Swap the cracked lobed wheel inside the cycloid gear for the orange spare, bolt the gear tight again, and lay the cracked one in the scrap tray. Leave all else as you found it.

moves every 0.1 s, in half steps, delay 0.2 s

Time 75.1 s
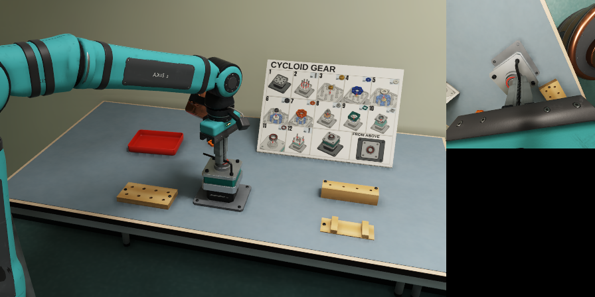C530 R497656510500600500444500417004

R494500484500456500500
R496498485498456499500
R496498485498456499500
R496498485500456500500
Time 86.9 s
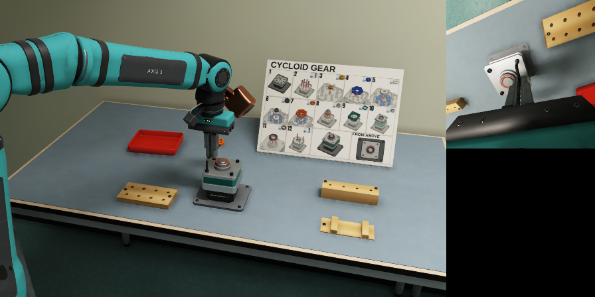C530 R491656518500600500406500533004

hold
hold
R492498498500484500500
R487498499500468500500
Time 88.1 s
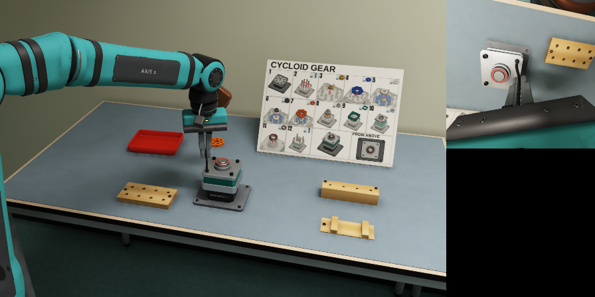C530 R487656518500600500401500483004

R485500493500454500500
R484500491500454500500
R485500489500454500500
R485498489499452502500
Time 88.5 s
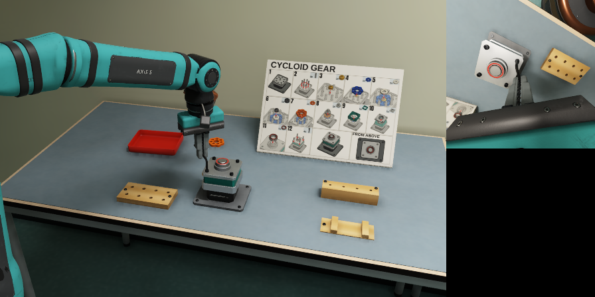C530 R484656517500600500410500457004

R487498490499452502500
R487498490500454500500
R488498488500454500500
R488498488500454500500
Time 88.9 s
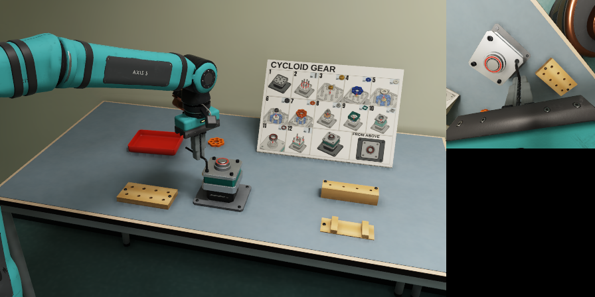C530 R482656516500600500426500433004

R489498486499454502500
R491498487499454502500
R491498485500454500500
R491498485500454500500
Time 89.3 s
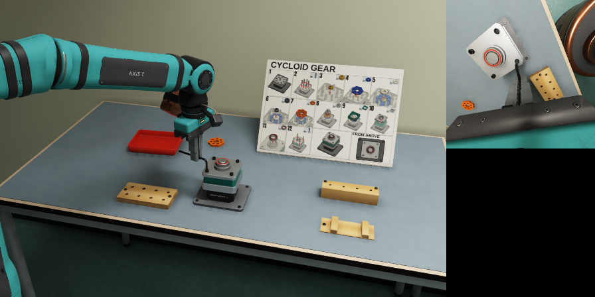C530 R481656514500600500446500416004

R494498484500454500500
R493498486500454500500
R496498485498454499500
R496498485498452499500
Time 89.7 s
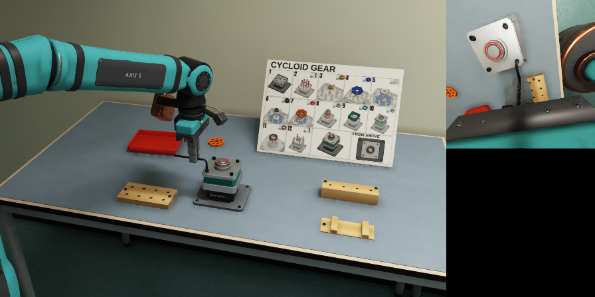C530 R480656512500600500472500404004

R499496484499452502500
R499496484499452502500
R500496485500454500500
R500496485499456497500
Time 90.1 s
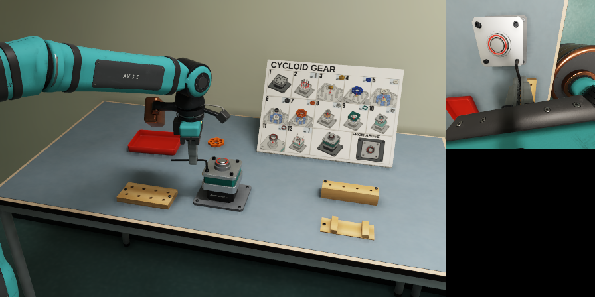C530 R479656510500600500499500400004

R499496488499470497500
R499496493500484500500
hold
hold
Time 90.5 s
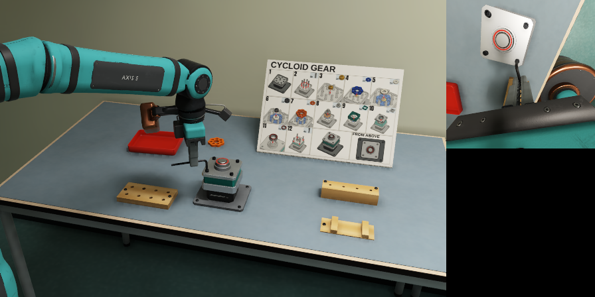C530 R480656507500600500525500403004

hold
R499494497
R499492497
R498486499
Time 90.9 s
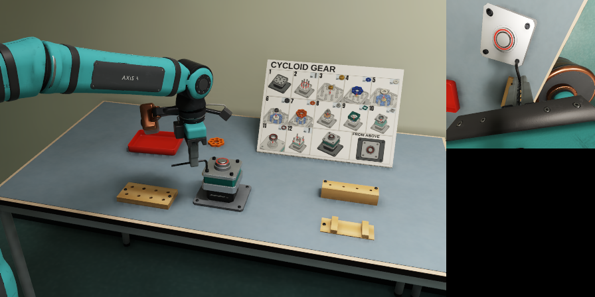C530 R480656507499600500527500404004

R498484499
R497486501499508497500
R496490505498516499500
R496490509500530500500
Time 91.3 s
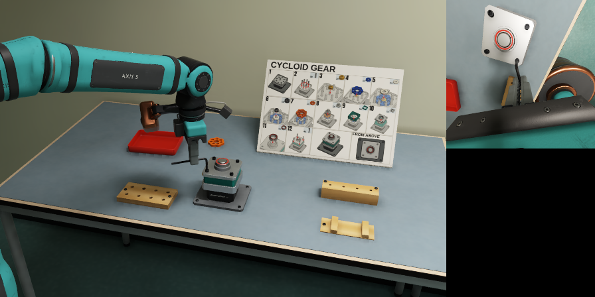C530 R480655507499600500527500404004

R497488512500538500500
R498486514501544498500
R499488517501546498500
R499490517503548499500
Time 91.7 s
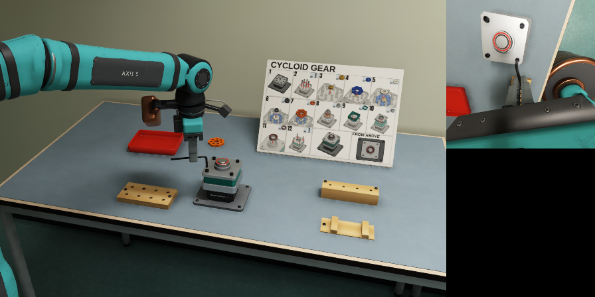C530 R480653509500600499509499400004

R501494518502548501500
R502496519502548501500
R503498521500548500500
R505498522500548500500
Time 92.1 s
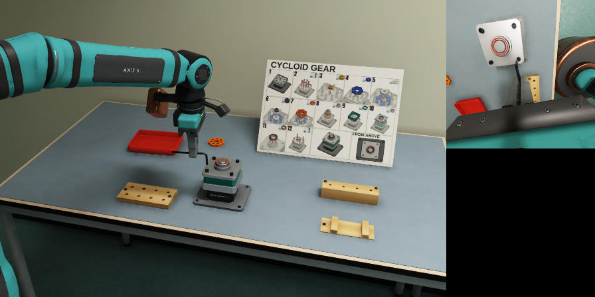C530 R480652512500600500481500402004

R505498522500548500500
R506496520501548498500
R507496519501548498500
R509496519501548498500
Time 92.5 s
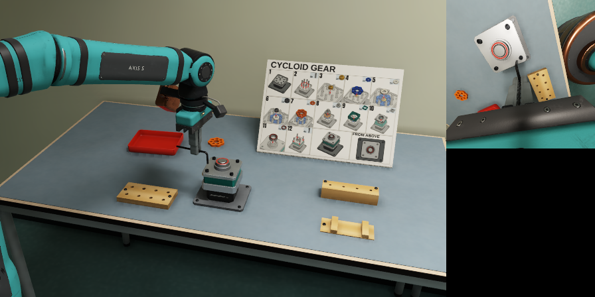C530 R481652516500600500454500411004

R510496520500548500500
R512498521500548500500
R512498521500548500500
R513498519500548500500
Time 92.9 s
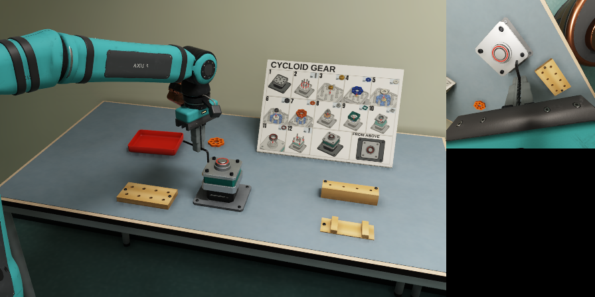C530 R483652520500600500431500428004

R514498517501548498500
R514498517501546498500
R515496516501546498500
R517496516500548500500
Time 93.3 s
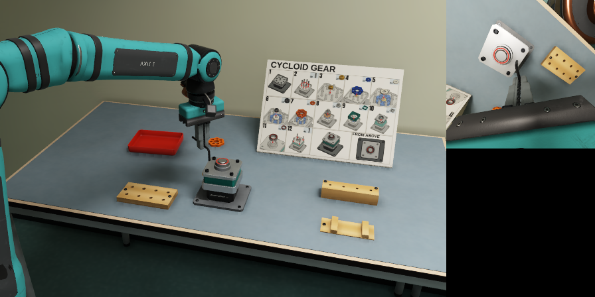C530 R485652523500600500413500450004

R517496516500548500500
R515498516500548500500
R514498513501548498500
R515496511501548498500
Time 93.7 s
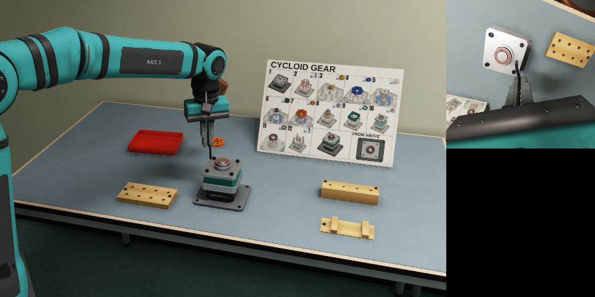C530 R488652526500600500403500476004

R517496510501548498500
R517498510500548500500
R517498510500548500500
R516498508500548500500
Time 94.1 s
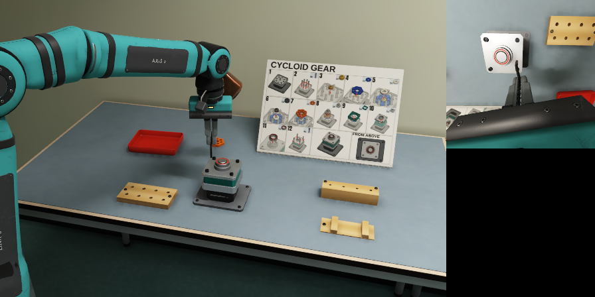C530 R491652529500600500400500505004

R515496507501548498500
R514496504501548498500
R514498504501548498500
R513498501500548500500
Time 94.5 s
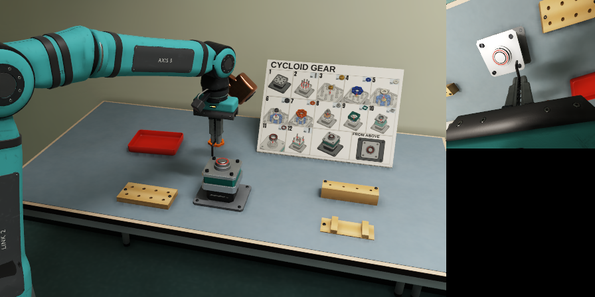C530 R494652530500600500406500533004

R513498501500548500500
R512498499500546500500
R511496496500546500500
R509496495500548500500
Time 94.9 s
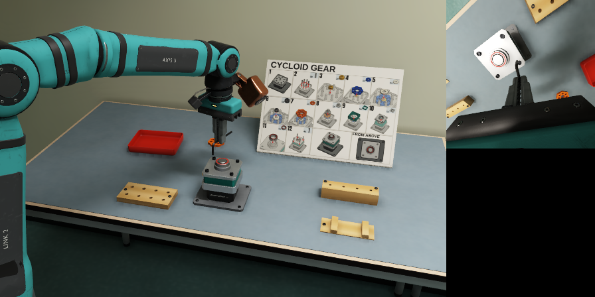C530 R497652531500600500419500558004

R510496493500548500500
R508500493500548500500
R509502491500548500500
R507504490500548500500
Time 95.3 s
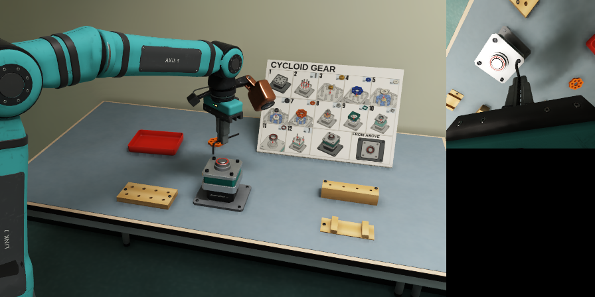C530 R499652530500600500438500578004

R505506489501546498500
R502506490499540497500
R502504492498530499500
R501504494500518500500
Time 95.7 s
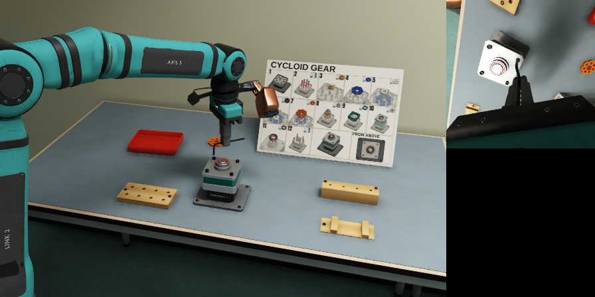C530 R500654529500600500462500593004

R499506497
R499504497500504500500
hold
hold
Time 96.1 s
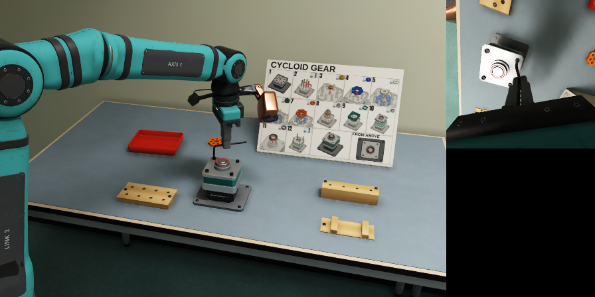C530 R501655528500600500472500596004

hold
R496496498
R494496499
R494498499
R496502500
hold
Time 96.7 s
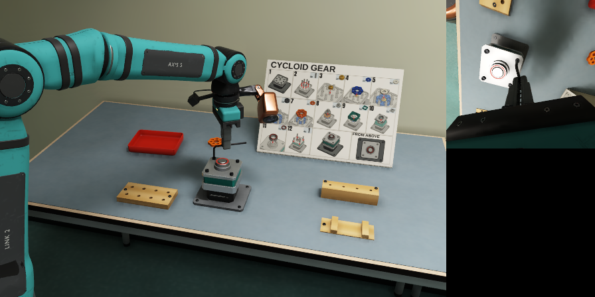C530 R501655528500600500473500596004

R498502499
R498502499
R499502497
hold
hold
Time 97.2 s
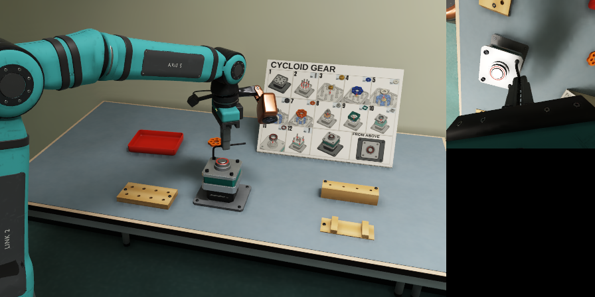C530 R500656528500600500473500596004

R499500497
R499496497
R501496498
hold
R499496497
hold
R499498497
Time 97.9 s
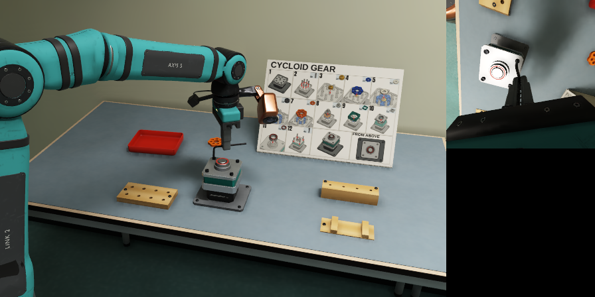C530 R501656528500600500473500596004

R498500499
R498502499
R498502499
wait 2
R497500501500488500500
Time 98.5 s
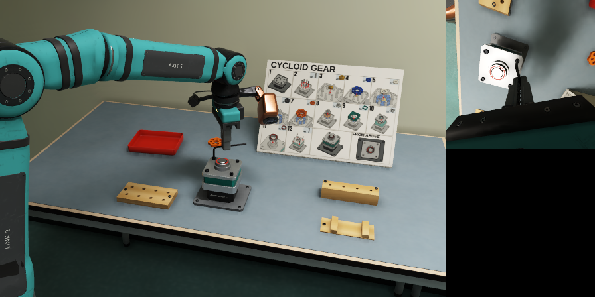C530 R501656528500600500473500596004

R496498505500476500500
R495496506500468500500
R492496507500466500500
R492496507500464500500
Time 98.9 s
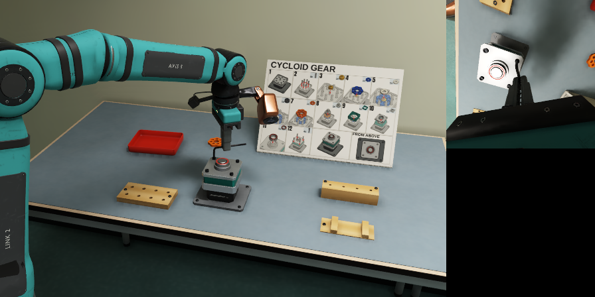C530 R501657529500600500468500595004

R490498507500464500500
R490498507500464500500
R490498507502464501500
R490498507501464503500
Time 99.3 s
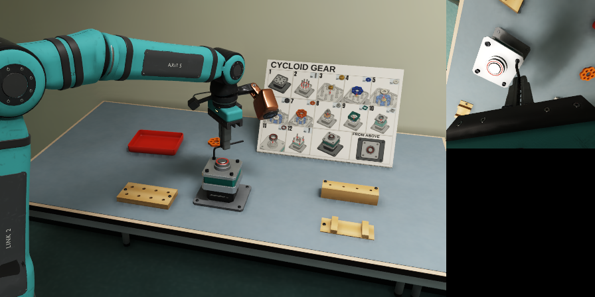C530 R500656530501600500449501586004

R490498507499464502500
R490498507499466502500
R489498506500466500500
R489498504500466500500
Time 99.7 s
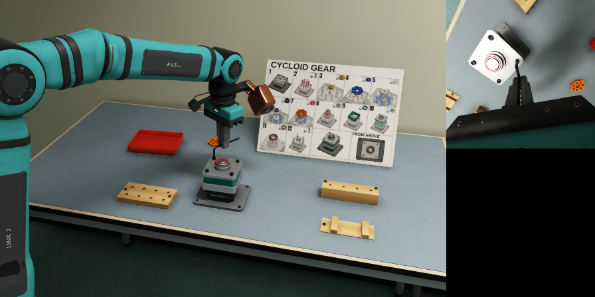C530 R499656532500600500432500573004

R489498504500464500500
R488498503500464500500
R488498503499464502500
R488498503499466502500
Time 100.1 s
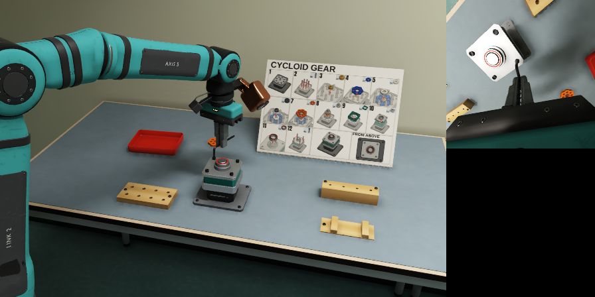C530 R497656533501600500418501558004

R488498503499466502500
R488498503502466501500
R488498501502466501500
R491498500500476500500
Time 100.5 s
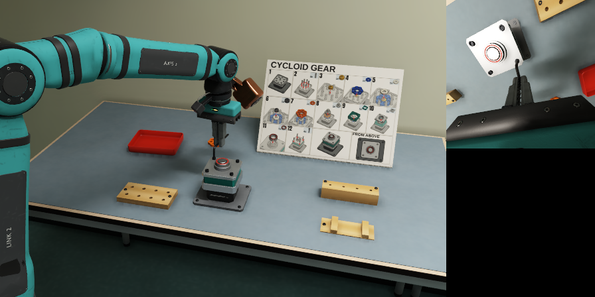C530 R496656534500600500408500540004

hold
hold
hold
R494498499502484501500
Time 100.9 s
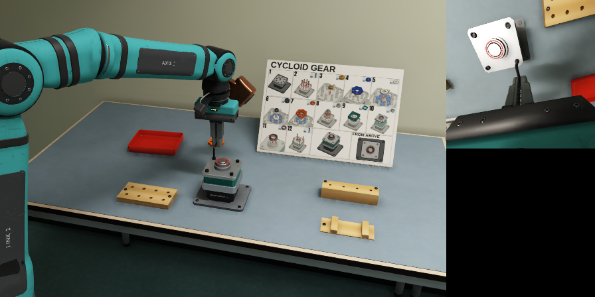C530 R494657534500600500403500525004

R489498499500470500500
R485498500500458500500
R485498500500454500500
R483498499500452500500
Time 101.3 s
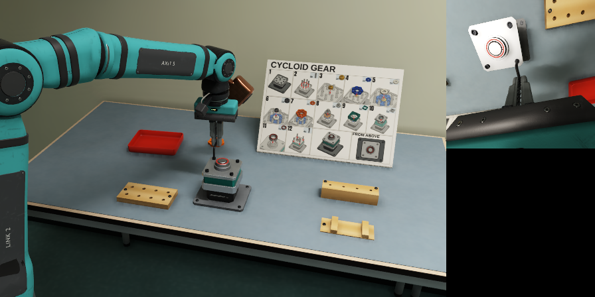C530 R494656534500600500402500518004

R484496497500452500500
R484496497500454500500
R485496495499454502500
R483498494499454502500
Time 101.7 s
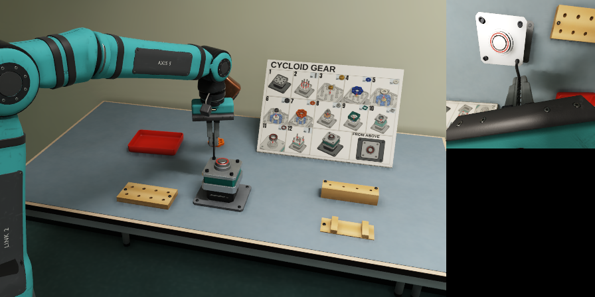C530 R491657534501600500401501490004

R484498492499452502500
R484498492500452500500
R486498491500454500500
R487498490500454500500
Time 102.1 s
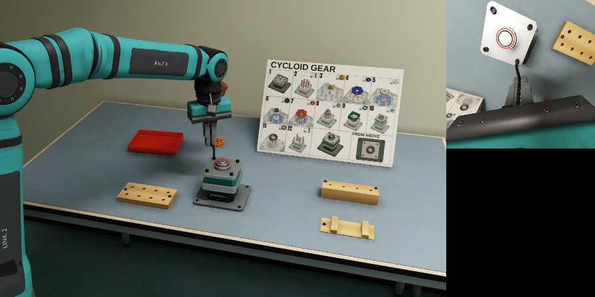C530 R489656534500600500407500463004

R487498490500454500500
R488498488500454500500
R488498488500454500500
R490498489499454502500
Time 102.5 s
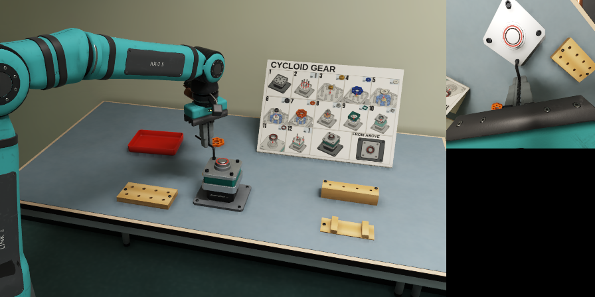C530 R487656533500600500421500439004

R491498487499454502500
R491498487498454499500
R491498487498452499500
R491498485498452499500
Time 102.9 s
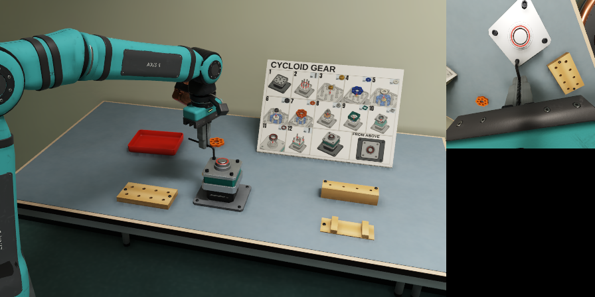C530 R485656531500600500441500420004

R493498486500452500500
R493498486500454500500
R493498486500454500500
R494498484500454500500
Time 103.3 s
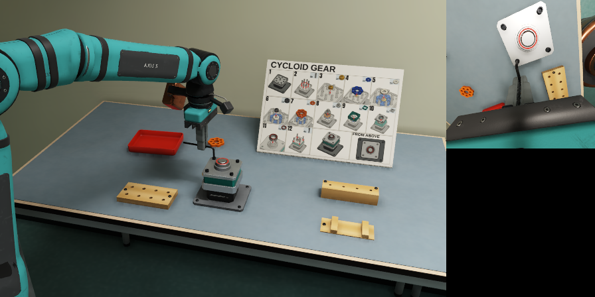C530 R484656529500600500466500406004

R494498484500454500500
R496498485500454500500
R496498485500454500500
R498498486499452502500
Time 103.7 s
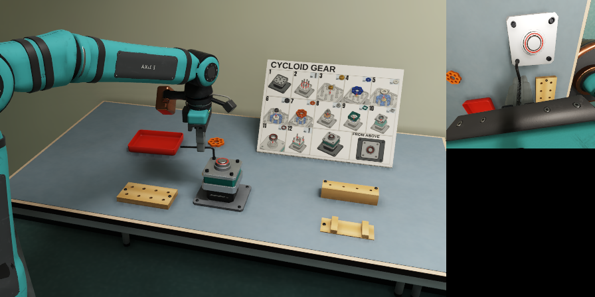C530 R484657527500600500492500400004

R498496486499456502500
R499496488497468501500
hold
R497498497500494500500
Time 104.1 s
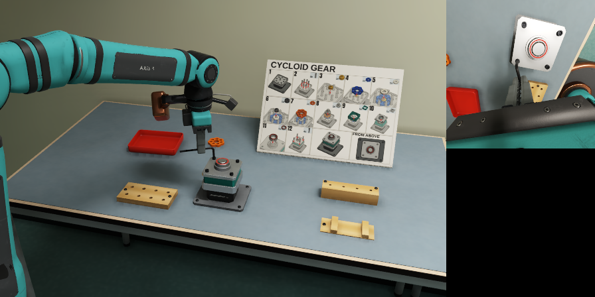C530 R484657524500600500520500402004

hold
hold
hold
R496494498
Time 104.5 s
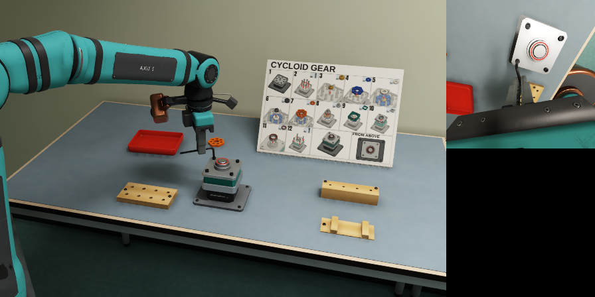C530 R484657524500600500527500404004

R496490498
R498484499
R498480499
R498480499
R498480499500504500500
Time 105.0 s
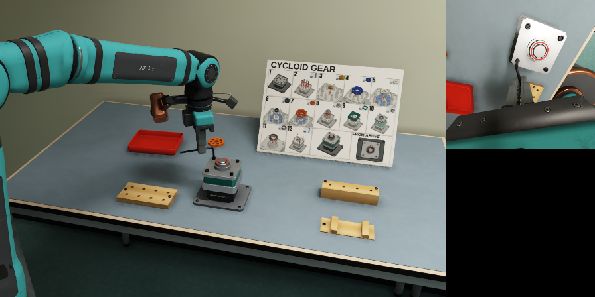C530 R484656524500600500527500404004

R488484501500516500500
R477488507500530500500
R467494509500540500500
R462496511500544500500
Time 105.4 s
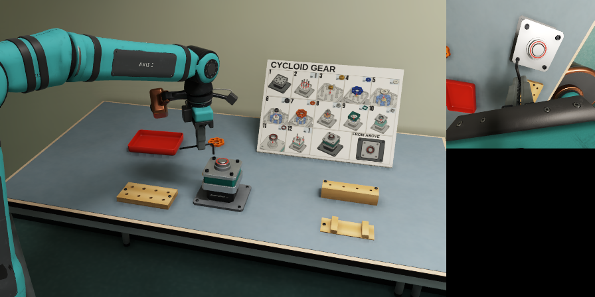C530 R484653524500600500525500403004

R460496510500546500500
R460494510500548500500
R460494510500548500500
R463494509500546500500
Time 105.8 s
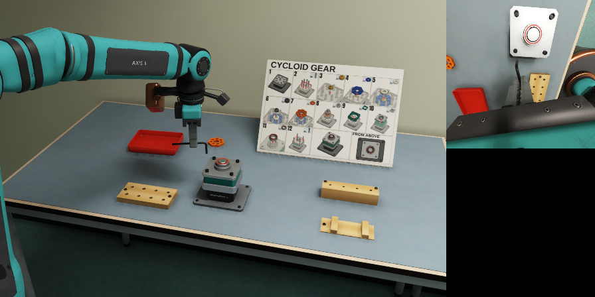C530 R478652526500600500500500400004

R464494507502546501500
R466496506503546499500
R472502503501546498500
R479510497500546500500
